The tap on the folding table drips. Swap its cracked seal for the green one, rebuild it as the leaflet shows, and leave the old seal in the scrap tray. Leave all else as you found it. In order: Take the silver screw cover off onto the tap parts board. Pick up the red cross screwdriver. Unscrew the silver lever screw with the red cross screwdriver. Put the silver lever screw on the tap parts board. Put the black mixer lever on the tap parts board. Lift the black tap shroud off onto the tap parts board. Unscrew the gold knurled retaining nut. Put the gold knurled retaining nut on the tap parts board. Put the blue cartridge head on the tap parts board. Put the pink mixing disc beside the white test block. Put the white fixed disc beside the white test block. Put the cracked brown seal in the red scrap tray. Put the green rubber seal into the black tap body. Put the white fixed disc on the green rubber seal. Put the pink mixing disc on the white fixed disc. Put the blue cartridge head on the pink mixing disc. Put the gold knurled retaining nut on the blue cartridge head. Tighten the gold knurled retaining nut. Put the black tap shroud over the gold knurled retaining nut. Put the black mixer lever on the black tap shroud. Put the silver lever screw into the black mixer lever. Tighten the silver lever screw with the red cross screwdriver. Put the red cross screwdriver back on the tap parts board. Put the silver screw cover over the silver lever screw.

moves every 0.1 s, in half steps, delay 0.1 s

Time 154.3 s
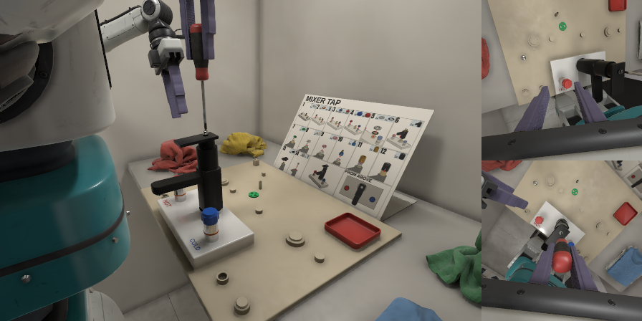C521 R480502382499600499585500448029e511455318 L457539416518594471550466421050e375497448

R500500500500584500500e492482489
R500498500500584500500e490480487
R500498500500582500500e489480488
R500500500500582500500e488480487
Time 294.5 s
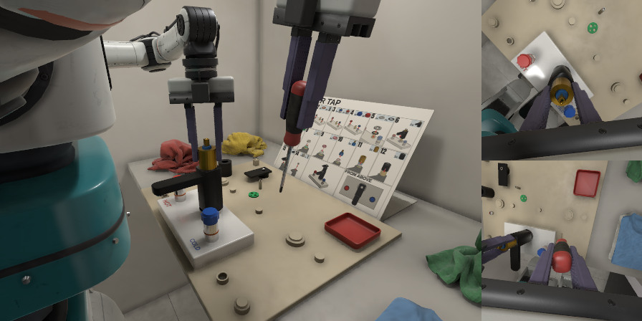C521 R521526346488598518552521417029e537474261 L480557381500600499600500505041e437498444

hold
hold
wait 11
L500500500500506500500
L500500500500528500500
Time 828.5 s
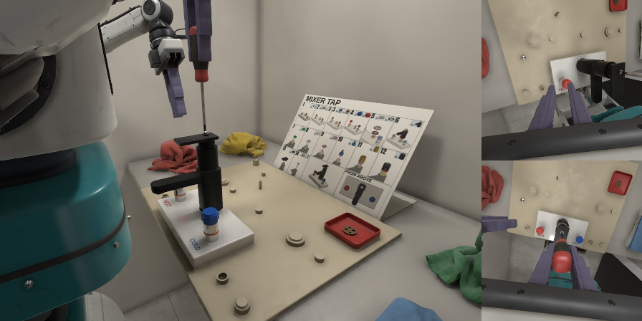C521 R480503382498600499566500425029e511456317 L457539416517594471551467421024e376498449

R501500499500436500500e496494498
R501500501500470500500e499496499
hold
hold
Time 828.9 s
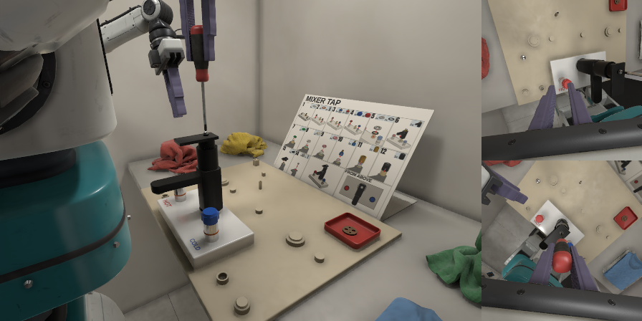C521 R480503382499600498592501462029e510455317 L457539416517594471551467421024e376497449

R500500500500500500500
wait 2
R499500499
R499502499
R500504500
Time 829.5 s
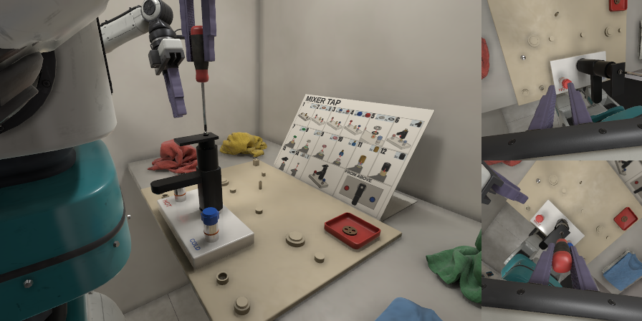C521 R480503382499600498592500462029e510455317 L457539416517594471551467421024e376497449

R501506501
R500506500
R500504500
R500506500
hold
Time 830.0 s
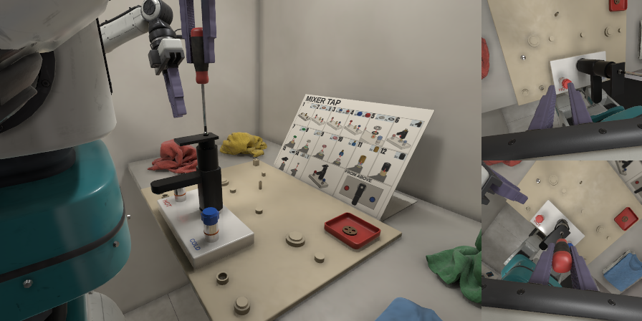C521 R480504382499600499592501462029e510455317 L457539416517594471551467420024e376497449

hold
R500504500
hold
hold
R500500500
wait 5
R500502500
hold
R500504500
R500504500500504500500
R500504500500510500500
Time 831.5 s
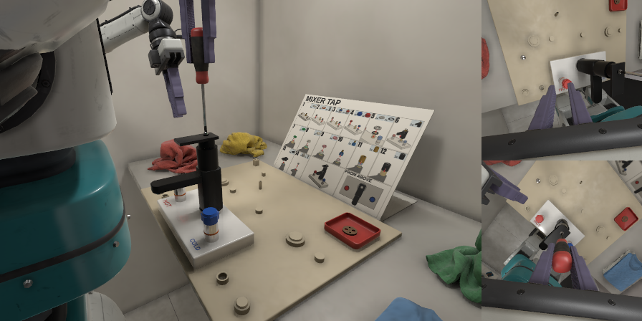C521 R480504382499600499592501462029e510456317 L457539416517594471551467420024e376497449

R500504500500514500500
R500504500500516500500
R500498500500494500500
hold
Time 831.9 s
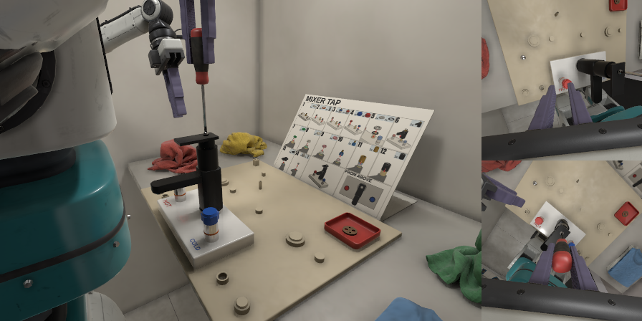C521 R480504382499600499588501453029e510455317 L457539416517594471551467420024e376497449

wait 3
R500500500
R500502500
R500504500
R500506500
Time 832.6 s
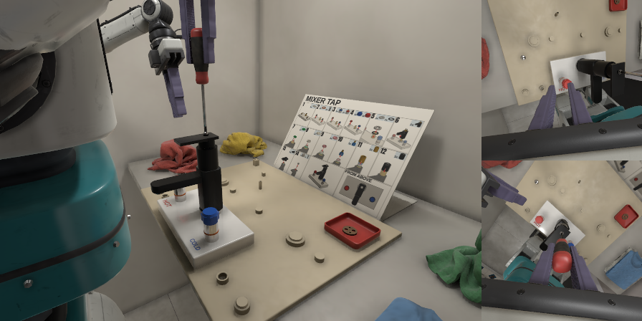C521 R480504382499600499591500458029e510456317 L457539416517594471551467420024e376497449

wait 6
R500504500
hold
hold
R500506500
R500508500
hold
R500508500500514500500
R500508500500536500500
R500508500500552500500
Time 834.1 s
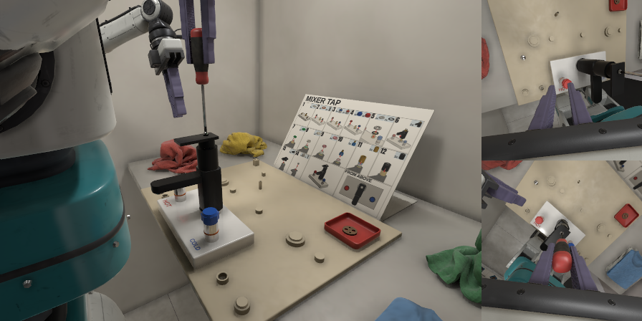C521 R480504382499600499589501454029e511455317 L457539416517594471551467420024e376497449

R501508501499558501500
R501510501499558501500
R500510500500558500500
R497508503499558499500
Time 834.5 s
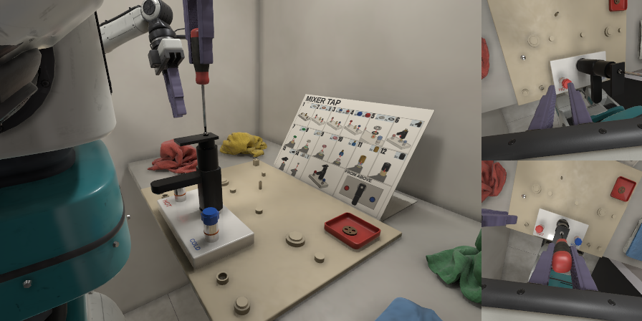C521 R480504382498600500563501422029e510453315 L457539416517594471551467420024e376497449

R498508504497558500500
R500508500500558500500
R501510499501558501500
R500508500500558500500
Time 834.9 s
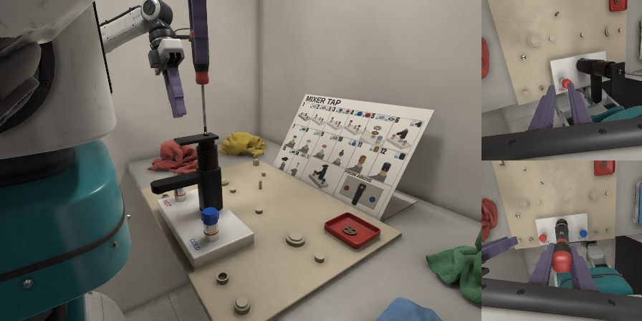C521 R479504382499600500524500403029e508451314 L457539416517594471551467421024e376497449

R503508503499558501500
R500510500500558500500
R500510500500558500500
R500508500500558500500
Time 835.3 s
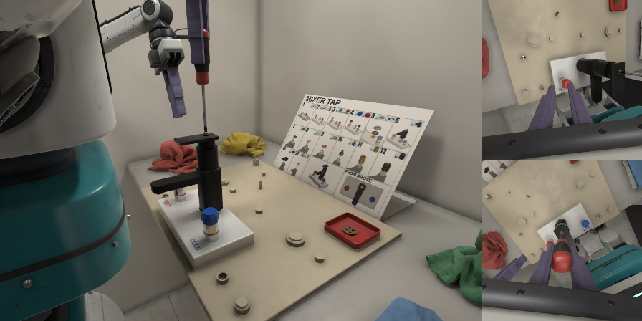C521 R479504382498600501480500402029e506448313 L457539416517594471551467421024e376497449

R503508503499558501500
R500508500500560500500
R500508500500560500500
R500510500500558500500
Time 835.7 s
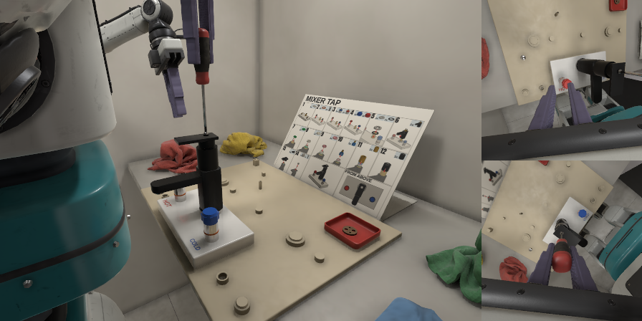C521 R479504382498600501440500420029e504445311 L457539416517594471551467421024e376497449

R503510503499558501500
R501510504497550500500
R499510501499536499500
R499508499501526499500
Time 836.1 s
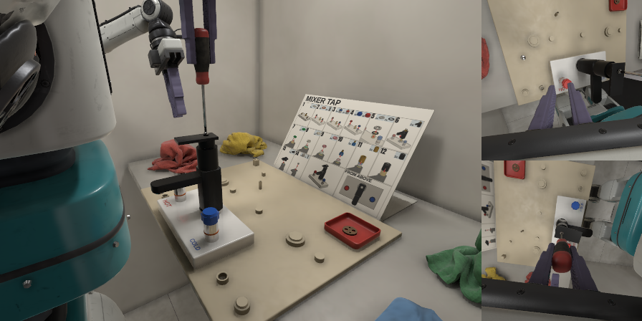C521 R479504383499600501413499450029e501443311 L457539416517594471551467420024e376497449

R500510500500522500500
R503510503499520501500
R500508500500520500500
R500510500500522500500
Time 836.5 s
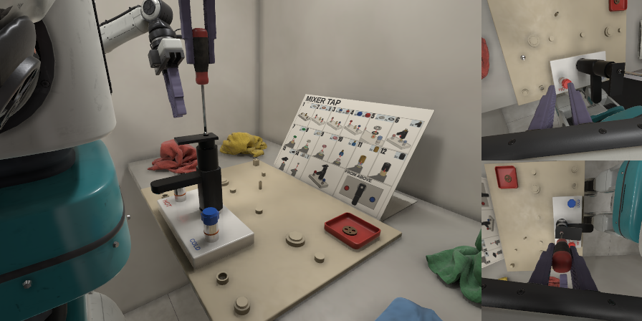C521 R479504383499600501406500465029e500442310 L457539416517594471551467420024e376497449

R500510500500522500500
R500508500500520500500
R500510500500520500500
R503510503499522501500
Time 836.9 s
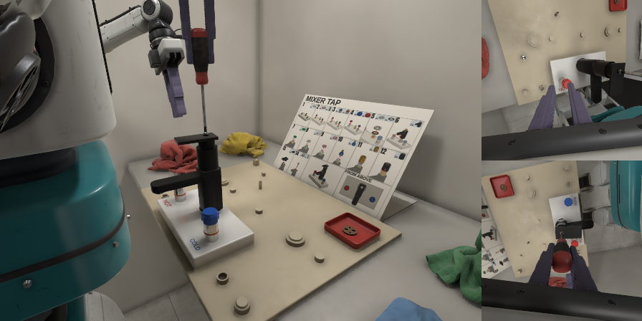C521 R479504383500600502402500479029e499441309 L457539416517594471551467420024e376497449

R503510503499522501500
R499510501499522499500
R499510501499522499500
R500508500500522500500
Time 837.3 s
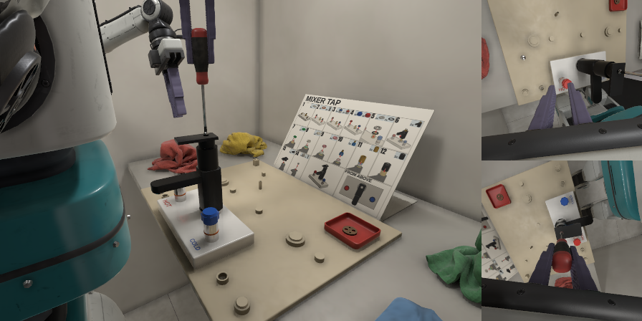C521 R479504383500600502400500493029e498440309 L457539416517594471551467420024e376497449

R500500500500496500500
hold
hold
hold
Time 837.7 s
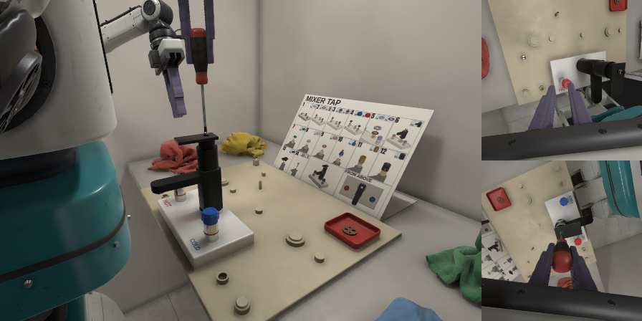C521 R479504383500600501400500495029e498440309 L457539416517594471551467421024e376497449

hold
R500494500 L500500500500500500528
R500488500
R500480500
R501478499500498500500
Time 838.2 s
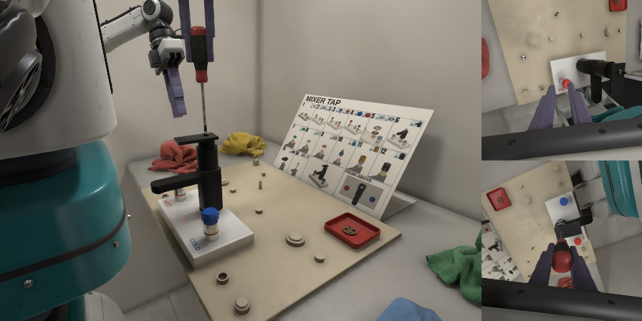C521 R479503383500600501400500495029e497440309 L457539416517594471551467421024e376497449

R504478499500494500500
R508478500500490500500
R510486502500482500500
R511496503500478500500
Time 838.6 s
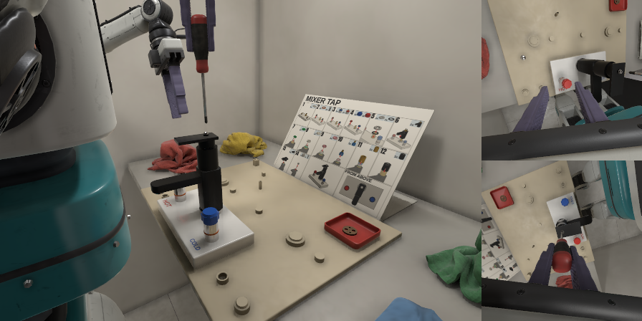C521 R480498383500600502400500491029e497440309 L457539416517594471551467420052e376497449

R514502503500474500500
R516502502500470500500
R520500503500468500500
R521500502500466500500
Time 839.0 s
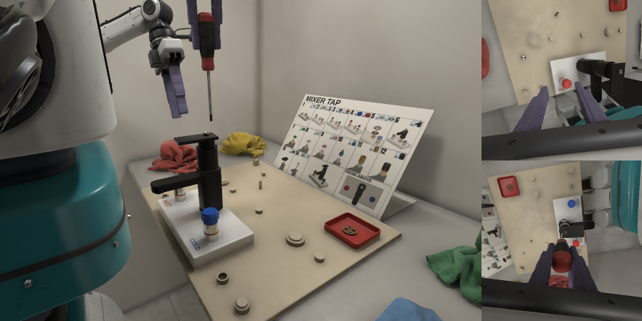C521 R483498383500600502404500471029e500442310 L457539416517594471551467421052e376497449

R520500503499464499500 L503500500
R518500502499464499500e508506503 L504498502500504497500
R518500499500464500500e508506500 L506496503499506496500
R517500500500466500500 L508494503500506494500
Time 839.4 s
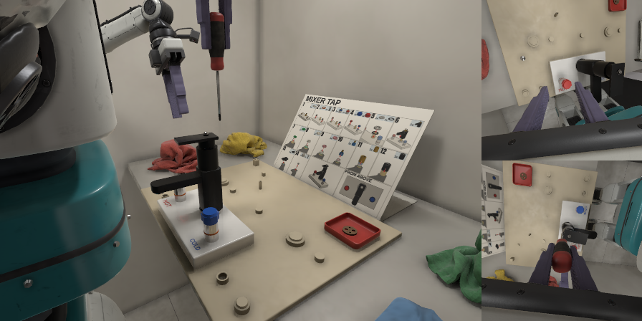C521 R487498384500600501416500446029e503444311 L458539416518594471549466420052e376497449

R520500500500466500500 L511494503502508496500
R520500500500464500500 L514492506502510493500
R520500500500464500500 L518492505502514490500
R518500502500466500500 L518490505502516490500
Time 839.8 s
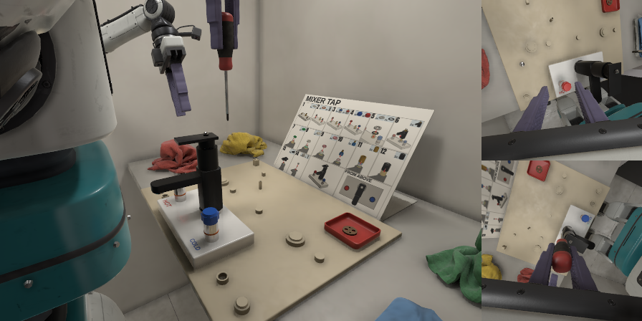C521 R492498383499600501434500425029e506447311 L460537417520593470543465417052e377497449

R518500502501466499500 L521488505503516489500
R518502502501464499500 L521486505503518486500
R518506502504464499500 L522484506502522484500
R520510506506466500500 L524482508502522484500
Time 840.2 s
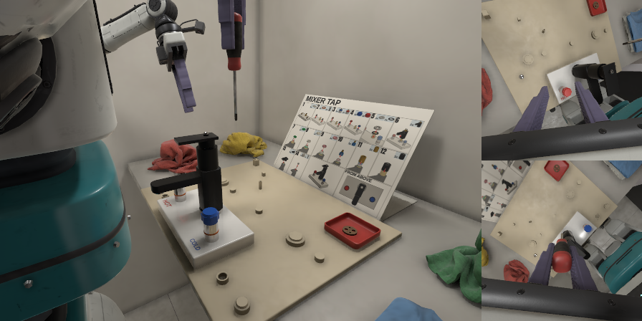C521 R496498384500600501456501410029e509449312 L465535418524592469528463411052e379497449

R524512505508466500500 L527482508503522486500
R524512502513466502500 L525482509503524486500
R523514500513468502500e533512468 L525482509503524483500
R525516501513468502500e533514471 L527480508503522483500
